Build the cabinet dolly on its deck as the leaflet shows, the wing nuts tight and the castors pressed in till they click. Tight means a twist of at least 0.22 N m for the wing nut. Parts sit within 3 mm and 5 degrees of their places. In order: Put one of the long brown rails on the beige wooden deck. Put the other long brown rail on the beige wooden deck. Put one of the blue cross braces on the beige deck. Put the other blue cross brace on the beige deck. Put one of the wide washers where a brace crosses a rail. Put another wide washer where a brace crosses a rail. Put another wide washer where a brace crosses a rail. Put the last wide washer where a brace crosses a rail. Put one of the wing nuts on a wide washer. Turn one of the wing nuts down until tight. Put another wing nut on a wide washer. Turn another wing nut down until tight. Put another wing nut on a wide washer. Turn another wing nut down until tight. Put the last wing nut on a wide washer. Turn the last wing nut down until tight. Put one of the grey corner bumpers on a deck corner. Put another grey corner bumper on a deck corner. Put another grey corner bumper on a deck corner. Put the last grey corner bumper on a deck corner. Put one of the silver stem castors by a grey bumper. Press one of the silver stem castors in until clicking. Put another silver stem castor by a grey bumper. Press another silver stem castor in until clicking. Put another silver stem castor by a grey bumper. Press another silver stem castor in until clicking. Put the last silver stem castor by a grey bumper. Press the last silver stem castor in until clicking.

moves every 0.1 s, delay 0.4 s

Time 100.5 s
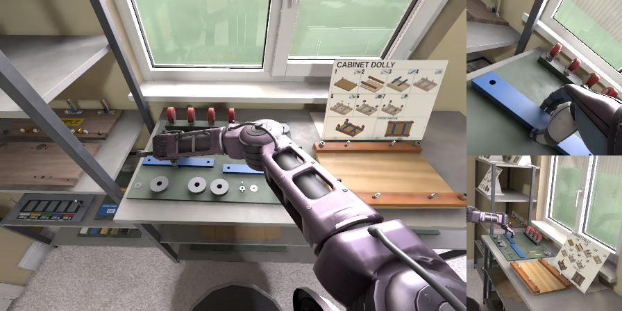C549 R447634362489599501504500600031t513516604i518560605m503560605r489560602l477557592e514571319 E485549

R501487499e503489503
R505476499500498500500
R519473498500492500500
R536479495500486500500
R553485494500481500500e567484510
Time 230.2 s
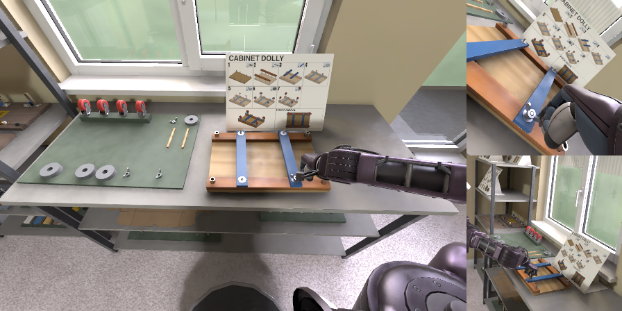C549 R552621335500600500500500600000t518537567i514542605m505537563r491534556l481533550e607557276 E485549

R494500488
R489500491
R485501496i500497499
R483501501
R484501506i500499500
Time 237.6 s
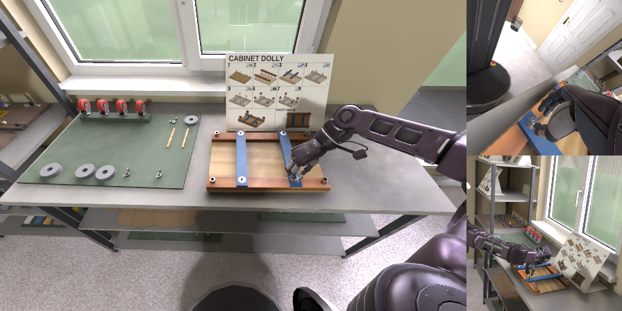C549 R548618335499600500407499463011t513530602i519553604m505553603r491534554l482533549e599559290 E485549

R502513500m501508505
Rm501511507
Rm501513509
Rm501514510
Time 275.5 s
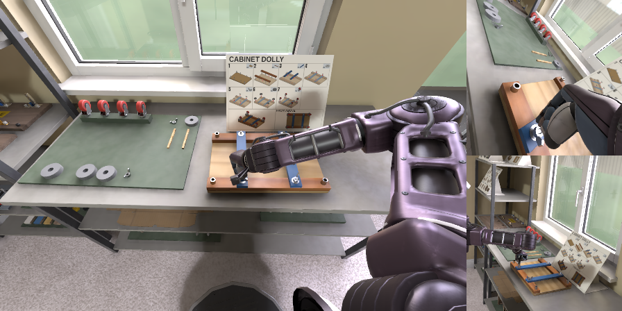C549 R503622339499600500451500587000t518537568i515537603m505537562r492534556l481533550e578553312 E485549

R512500489i499504501e512499491
R508500486i499504501e509499494
R503500485e505501496
R497500486e500502500
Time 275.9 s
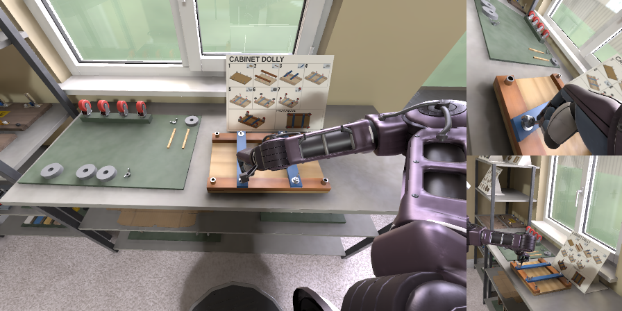C549 R508622339499600500451500587000t518537568i514540605m505537562r492534556l481533550e583553308 E485549

R492500488e495501504
R487500491i500499500
R484501494i500499500
R482501499i500498499
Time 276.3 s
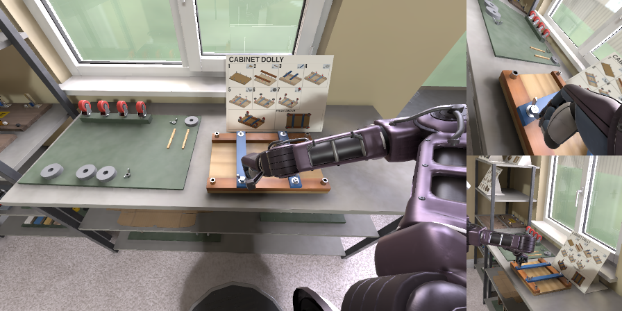C549 R510622334499600500451500587000t518537568i514544606m505537562r492534556l481533550e585553307 E485549

R482501503i500497499
R485501508i500499500
R490500512
R496500514
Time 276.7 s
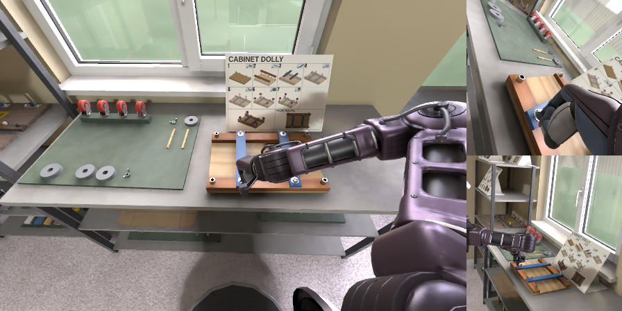C549 R505622332499600500451500587000t518537568i514541605m505537562r492534556l481533550e580554310 E485549

R501499513
R506499511
R511499508
R514499503i499503501
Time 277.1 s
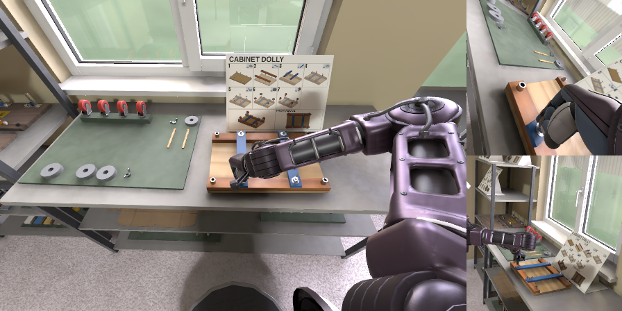C549 R501623336499600500451500587000t518537568i515537604m505537562r492534556l481533550e577554313 E485549

R515499499i499503501
R513500494i499504501
R511500490
R507500491e508499495
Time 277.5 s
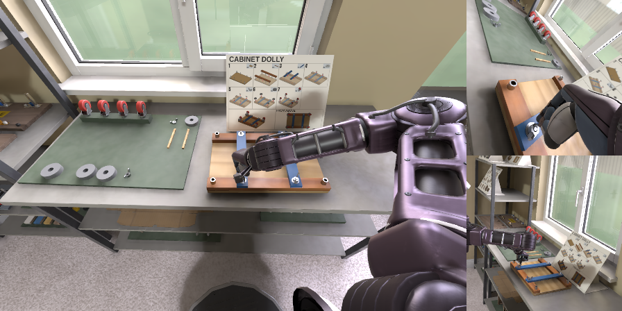C549 R505622339499600500451500587000t518537568i515539604m505537562r492534556l481533550e580553311 E485549

Ri500499500e503498498
hold
Ri500498499
R500500497
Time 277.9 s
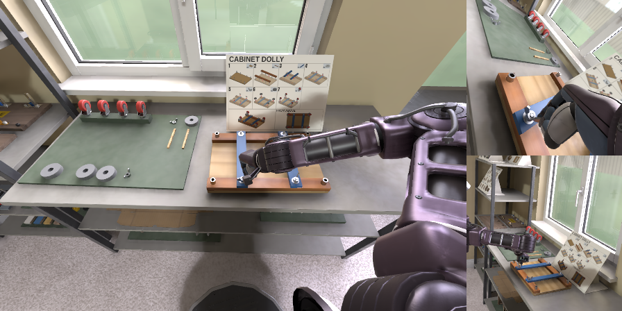C549 R509622337499600500451499587000t518537568i514543605m505537562r492534556l481533550e584553307 E485549

R501500494
R502500490i501495499
R499500488
R495500487i501493498
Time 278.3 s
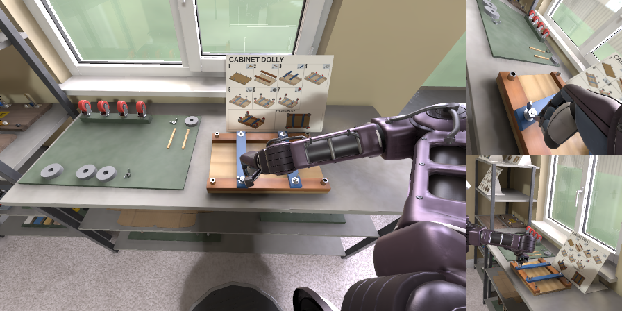C549 R510623337499600500451500587000t518537568i514544606m505537562r492534556l481533550e584553307 E485549

R489501489i501492498
R485501493i501492498
R483501498
R482500502i501495498
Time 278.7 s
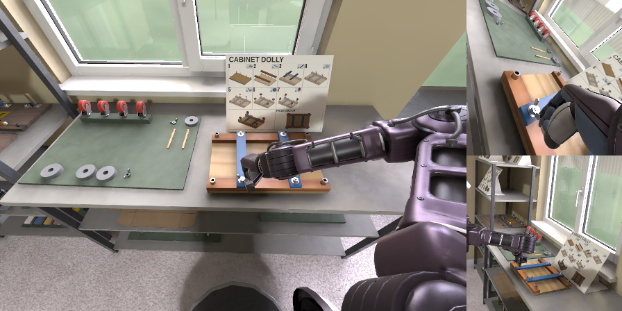C549 R509623333499600500451500587000t518537568i514545606m505537562r492534556l481533550e584554307 E485549

R484500506e486497510
R488500510i500502501
R495500513i499504502
R500499513i499505502
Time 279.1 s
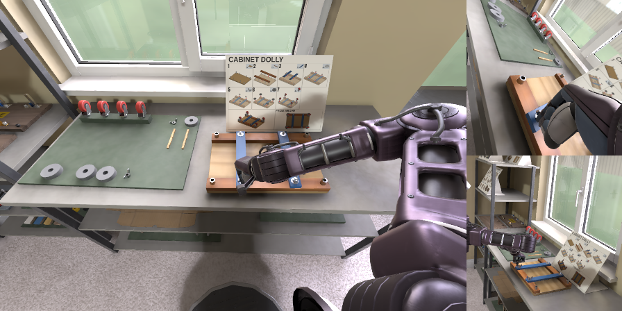C549 R504623332499600500451500587000t518537568i515535602m505537562r492534556l481533550e579555311 E485549

R505499511i499503501
R509499509i500502501
R513499505i500502501
R515499501i499503501
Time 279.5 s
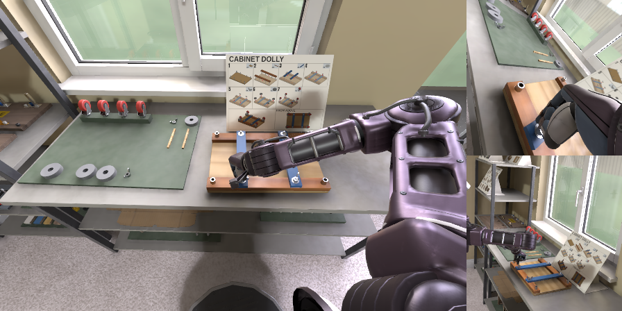C549 R502623337499600500451500587000t518537568i515536603m505537562r492534556l481533550e577553313 E485549

R515500496i499504501
R514500492i499504501
R510500488
R506500485
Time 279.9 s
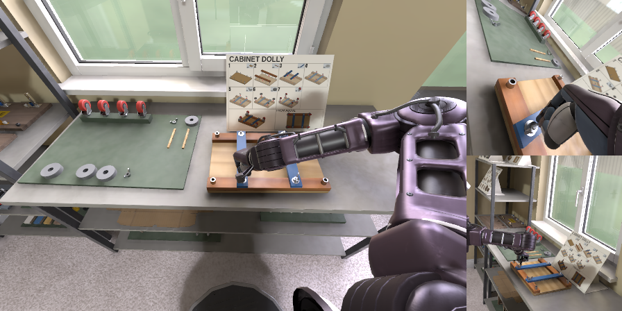C549 R506622339499600500451500587000t518537568i515539604m505537562r492534556l481533550e581553310 E485549

R500501485
R495500486
R490500489e491499507
R485501492i500499500
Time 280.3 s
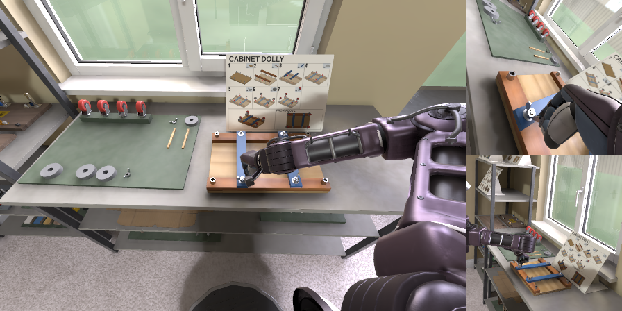C549 R510622336499600500451500587000t518537568i514542605m505537562r492534556l481533550e585553306 E485549

R483501497
R482501501
R483501505
R487500510i500501500
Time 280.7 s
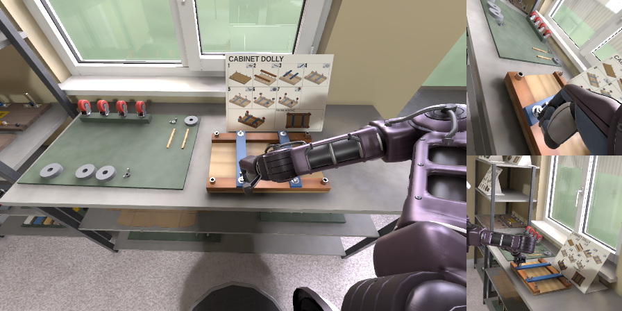C549 R507623332499600500451500587000t518537568i514542605m505537562r492534556l481533550e582553309 E485549

R493500513i499503501
R498499514
R504499512i499503501
R509499510i499503501
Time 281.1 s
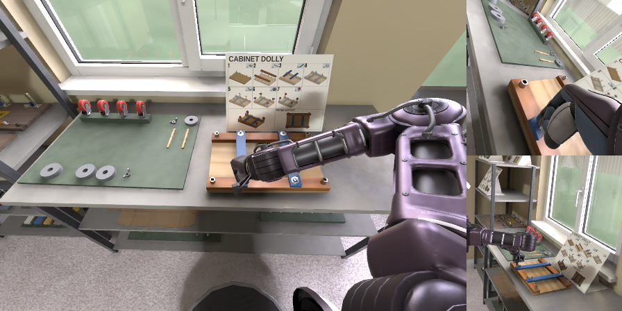C549 R502623334499600500451500587000t518537568i515538604m505537562r492534556l481533550e577554313 E485549

R513499505i499503501
R515499501i499502501
R515500496i499502501
R513500492
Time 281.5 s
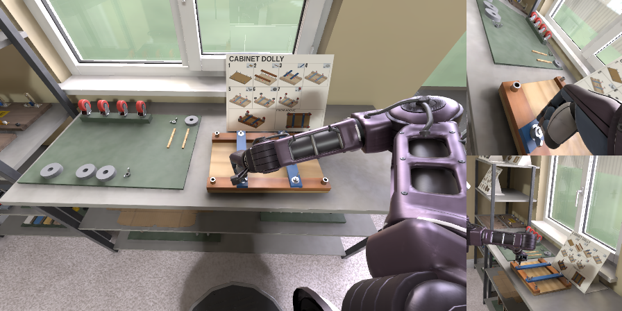C549 R503623339499600500451500587000t518537568i515540604m505537562r492534556l481533550e578553312 E485549

R509500489i500499500
R505500487i500498499
R502500489500500499500i500497499e503499498
R501499494i500496499e500498500
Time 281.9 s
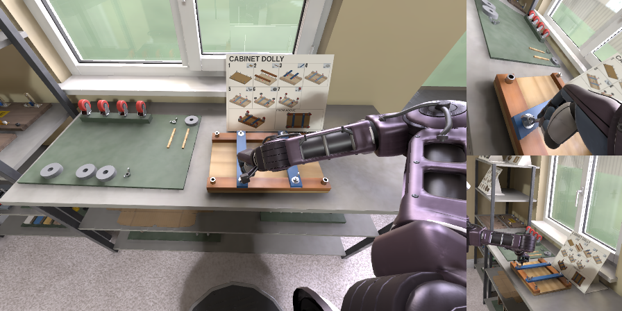C549 R509623338499600500451499587000t518537568i514544606m505537562r492534556l481533550e583553308 E485549

R500492496i501492498e501494498
R500483497e503489497
R500482497i502490497e503489497
Ri502489497e501497498
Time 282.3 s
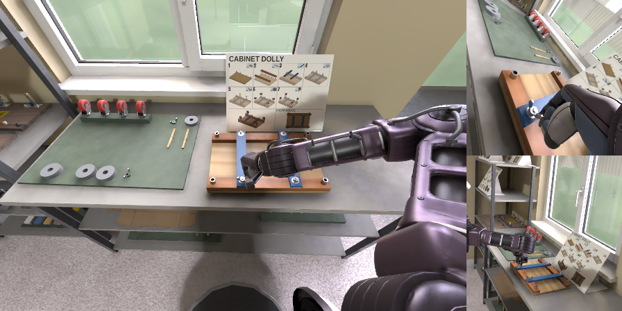C549 R510623335500600500451499587000t518537568i513549607m505537562r492534556l481533550e585553307 E485549

Ri500497499
hold
Ri500502501
hold
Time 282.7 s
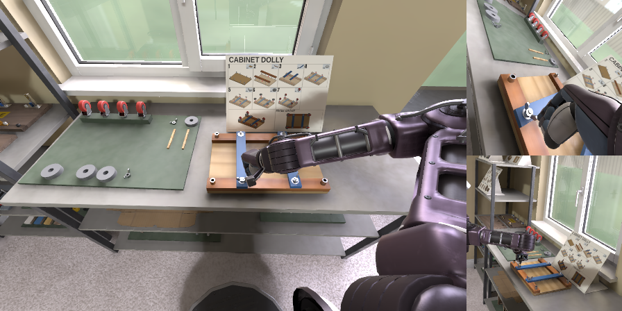C549 R510618335500600500451500587000t518537568i515539604m505537562r492534556l481533550e586550306 E485549

hold
Rt500501503i499505501m500500501
Rt499497519i499518504m500502513
Rt497480534i501535503m499516533
Rt495459533i504542500m500536540
Rt496456518i504530498m501545529l501500500
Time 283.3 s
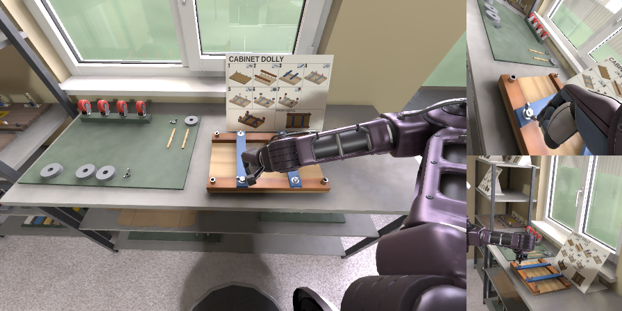C549 R510617335500600500451500587000t518537568i515540605m505537562r492534556l481533550e586550306 E485549

Rt498471504i505520496m501536513
Rt499486497m501523501
hold
hold
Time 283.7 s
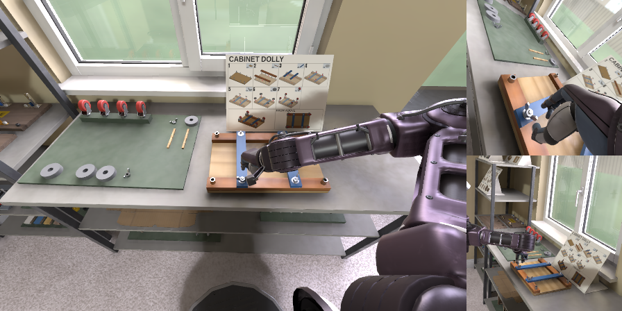C549 R510617335500600500451500587057t514504606i517580607m504566604r492534556l482533550e586550306 E485549

Rm500502500
Rt500499500
hold
hold
